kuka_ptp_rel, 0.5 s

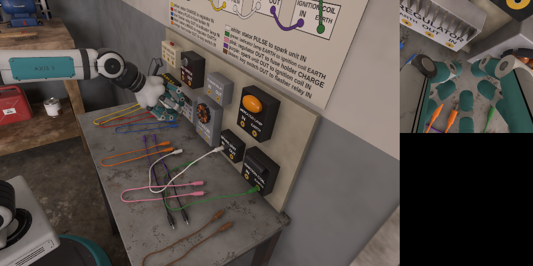R joints 13 -10 107 -9 37 120, 602 -152 129, 68 -26 -69, -54 -81 -23, 28, tips 0 -22 147, 21 -7 146, 13 18 147, -13 18 147, -21 -7 147. Torso joints 290. Base. Camera 145 -693 553, 59 55 -59, 71 -70 5

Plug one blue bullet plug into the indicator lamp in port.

PTP_REL {A1 -1.24, A2 0.43, A3 0.85, A4 -1.77, A5 -1.06, A6 2.40}
GRIP(28.8)
